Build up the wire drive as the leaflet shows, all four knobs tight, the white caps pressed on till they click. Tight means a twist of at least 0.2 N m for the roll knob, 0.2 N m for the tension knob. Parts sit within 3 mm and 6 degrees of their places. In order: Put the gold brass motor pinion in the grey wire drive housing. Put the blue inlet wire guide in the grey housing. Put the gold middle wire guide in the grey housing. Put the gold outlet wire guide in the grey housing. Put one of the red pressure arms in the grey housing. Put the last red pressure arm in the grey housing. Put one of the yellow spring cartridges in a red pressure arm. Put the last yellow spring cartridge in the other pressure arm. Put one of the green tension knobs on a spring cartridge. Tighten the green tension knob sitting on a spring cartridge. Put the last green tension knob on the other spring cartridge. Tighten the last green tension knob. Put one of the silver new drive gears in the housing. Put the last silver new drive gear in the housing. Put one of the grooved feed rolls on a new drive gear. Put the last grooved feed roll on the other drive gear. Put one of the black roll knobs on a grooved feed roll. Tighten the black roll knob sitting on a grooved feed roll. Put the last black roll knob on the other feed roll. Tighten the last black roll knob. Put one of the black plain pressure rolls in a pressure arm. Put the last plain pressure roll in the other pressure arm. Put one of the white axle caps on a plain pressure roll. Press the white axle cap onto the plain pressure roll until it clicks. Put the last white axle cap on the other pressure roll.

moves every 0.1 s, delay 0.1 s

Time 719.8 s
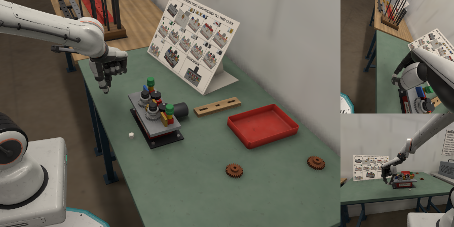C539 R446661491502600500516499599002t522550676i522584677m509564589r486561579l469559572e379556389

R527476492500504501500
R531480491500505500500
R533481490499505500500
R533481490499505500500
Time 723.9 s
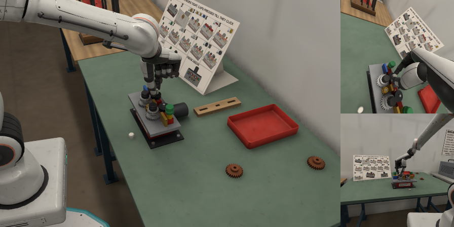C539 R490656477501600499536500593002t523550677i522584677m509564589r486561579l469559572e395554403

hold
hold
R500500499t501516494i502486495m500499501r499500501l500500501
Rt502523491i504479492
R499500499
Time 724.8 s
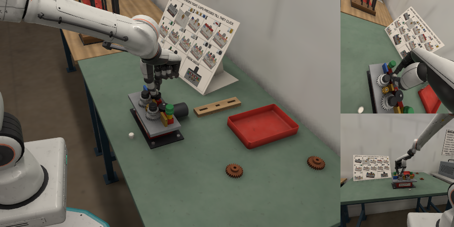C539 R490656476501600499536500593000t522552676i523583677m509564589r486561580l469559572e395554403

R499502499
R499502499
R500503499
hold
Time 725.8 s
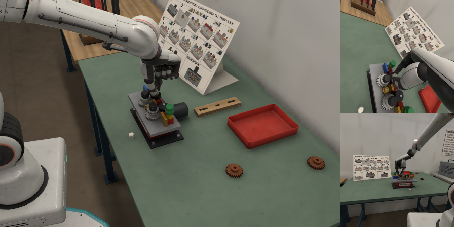C539 R490657477502600499536500593000t522552676i522583677m509563589r486561579l469559572e395554403

R500506499
hold
R500507499
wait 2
Rt503529489i505471488
R499508499t504530488i506470487
R499509499
hold
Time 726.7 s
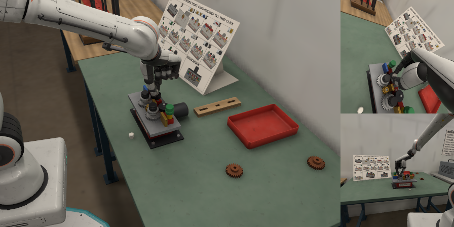C539 R490657476502600500536500593000t523552676i530583678m510564589r486561579l469559572e395554403

R498509500
R496510500
R496510500t502530488i492474488
R496511500
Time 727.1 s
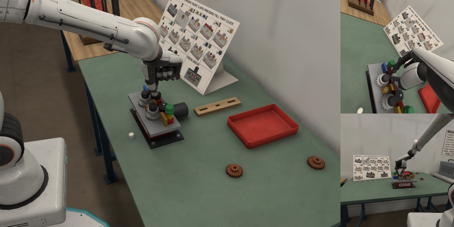C539 R491657476501600500538499592000t523552676i536580677m510564589r486561579l469559572e396554403

hold
hold
hold
R500508499
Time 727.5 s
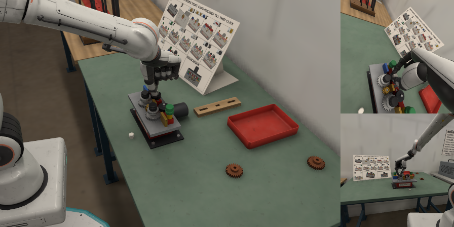C539 R489657477501600501537499593000t518553675i531580677m510564589r486561579l469559572e395554403

R500506499
R499504500
R499502499
hold
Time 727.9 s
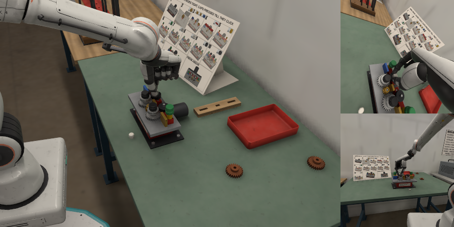C539 R489657476501600500537499593000t518553675i531581677m510564589r486561579l469559572e395554403

hold
R500501500t505522492i496478490
R500500500t502508498i498493498
R501499499t501500500i501500500
Rt502499500i503501500
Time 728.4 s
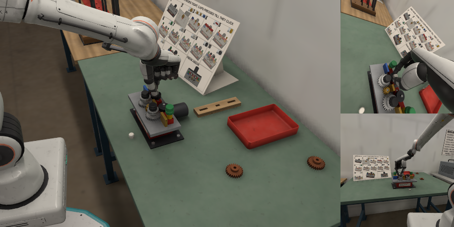C539 R489657477501600500536500593000t516552675i528582677m510564589r486561579l469559572e395554403

Rt501499500i501501500
R500499500t500498500i501502500
Rt502493500i499506500m500499504r500499502l500499502
Rt503491500i496509500m500499508r501496505l501496504
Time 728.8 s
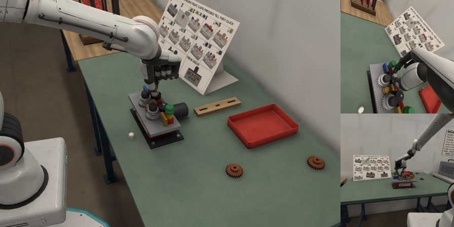C539 R490657477501600499536500593003t517549676i531584678m510564589r486561579l469559572e395554403

Rt503494501i493510501m499499508r500498508l501497507
R499499499i493503500m499500509r500499505l501499504
R499497499i496498500m500499507r500500503l501500503
R499493499t501500500m500498506r500500503l500500502
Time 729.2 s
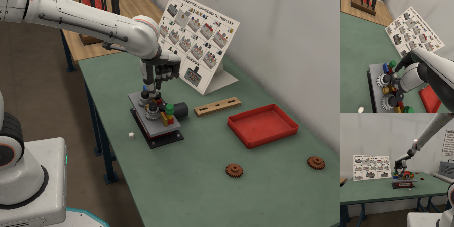C539 R489657477501600499536500593015t520542676i523593678m509563600r486558587l469556578e395554403

R499488499i499498500m500500503l500500502
R499485499m500500502r500500503l500500502
R500487499i499500500r500500503l500500502
R500492499r500500503l500500502
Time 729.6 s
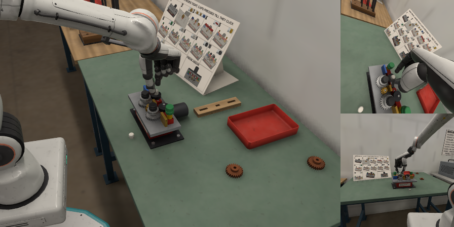C539 R489651477502600499536500593013t521542676i522591678m509562605r486558590l469556581e393554402

R500496499r500500503l500500503
Rl501500502
hold
Rl501500501
Ri499501500
Rt521507500i499516502m499500508r500499502
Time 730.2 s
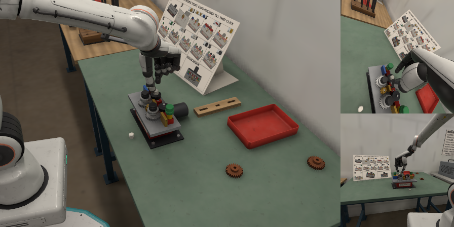C539 R489650476501600499536500593013t521542676i522591678m509562605r486558594l470556584e393554402

Rt554531489i501556496m497515546r499500524l500499509
Rt568557468i507587478m494577572r494537568l495509540
Rt548575446i509584464m494638539r490611564l482556561
Rt503577438i512550470m500635489r491638519l470607531
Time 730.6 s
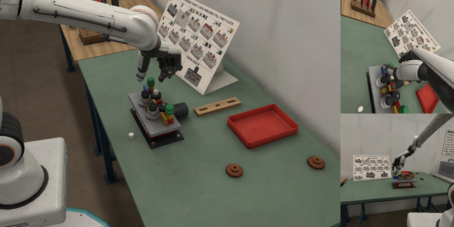C539 R489650476501600499536500593031t588584657i525665667m504608674r483573649l472560614e393554402

Rt489548459i510519485m504576466r495604475l478604493
Rt486522482i507508492m503515488r500531483l492547485
Rt494501502i498490510m501490508r500503497l498511492
Rt496481514i488449533m499437529r501470518l501489508
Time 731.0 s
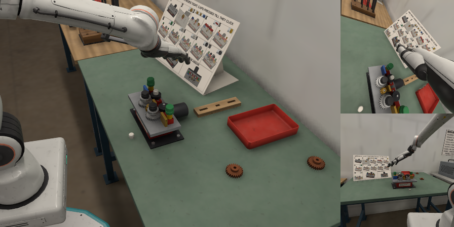C539 R489650476501600499536500593038t584646605i537699643m506711652r476696648l441664631e393554402

Rt486460519i486400538m500375503r505401514l510446517
Rt471444511i493390519m503371450r509369465l523399489
Rt455438494i500427501m504423431r509403429l523410453
Rt465456490i502471496m503478456r504465437l527457443
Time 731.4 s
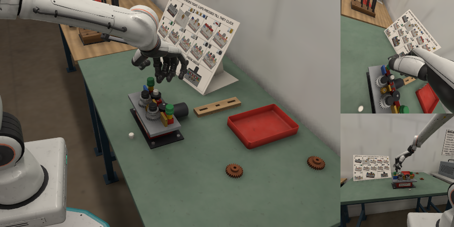C539 R489650476501600499536501593000t559598624i523588681m507569635r484570639l449573635e393554402

Rt480476495i500494499l508493466
Rt493494498m500499494r500500493l501500488
Rt498497498i501493498m500500495l500501495
R500503500
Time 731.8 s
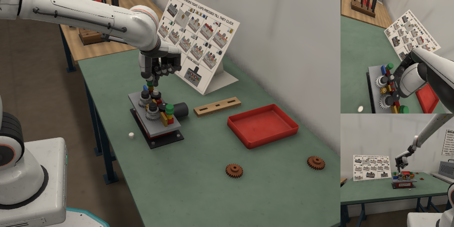C539 R489650476501600499536500593000t531564616i524573678m509562608r486557595l468555587e393554402

R501506500t499499499
R501505500l500499499
hold
hold
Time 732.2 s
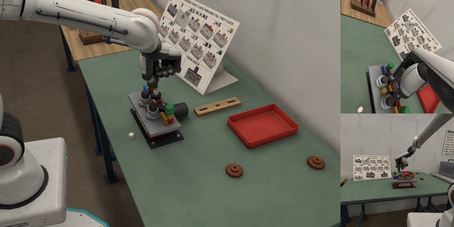C539 R490652477501600499536500593000t530563614i525568677m509562606r486557594l468555585e394554402

R500501498
R501503497
R501503498
R500503499
R500503499
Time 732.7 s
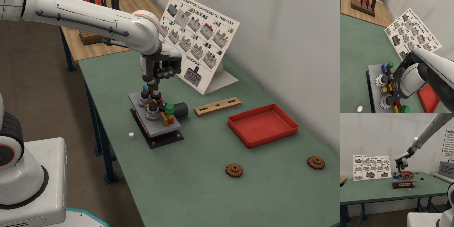C539 R490653476501600499536500593000t530563614i525568677m509562606r486557594l468555584e394554403

R499504499
R499506499i499501500
R499508499
Ri499503501
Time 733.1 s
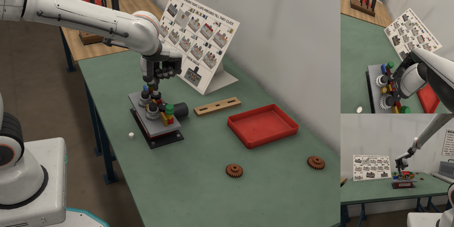C539 R490654477502600500536500593000t530563614i525566676m509562606r486557594l468555584e395554403

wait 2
Ri499505502
R499508498
R499510499i499506502
R500511499
R500513499i498508502
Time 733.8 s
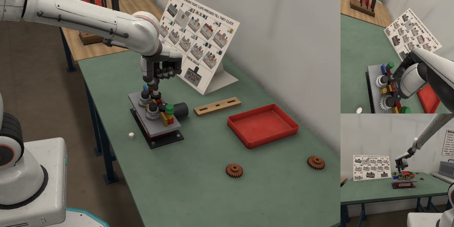C539 R490654477502600500537499593000t530562614i525565676m509562606r486557594l468555584e395554403

R499515499i498509503
hold
Ri498509503
Ri498511504
Ri497513504
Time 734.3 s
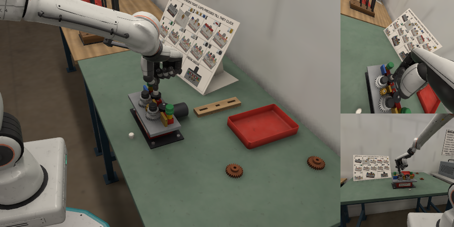C539 R491654477502600500537499593000t530562614i525563675m509562606r486557594l468555584e395554403

Ri497514504
R499517497i497515505
R499519497i497516505
R499522497i497517505
R498524497i497517505
Ri496518505
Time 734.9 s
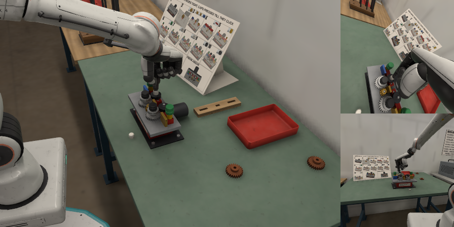C539 R491654478502600501537498593000t530563614i525563675m509562606r486557594l468555584e396554403

Ri496519506
hold
Ri496521506
R498523497i496521506
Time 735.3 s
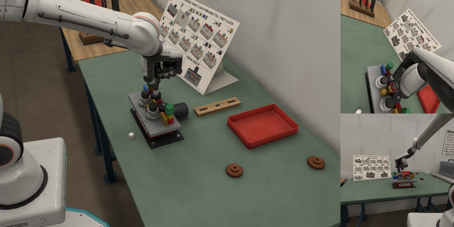C539 R491654478502600501537498593000t530562614i525563675m509562606r486557594l468555584e395554403

R498518496i496523507
R498512497i496523506
R498506497
R499501499i496519505
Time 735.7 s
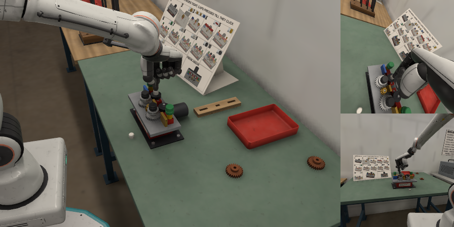C539 R490653477501600500536500593000t530563614i525567676m509562606r486557594l468555584e395554403

R499495501i497518504
R498489501i499506501
R498485500i501492498
R498487501i502490497
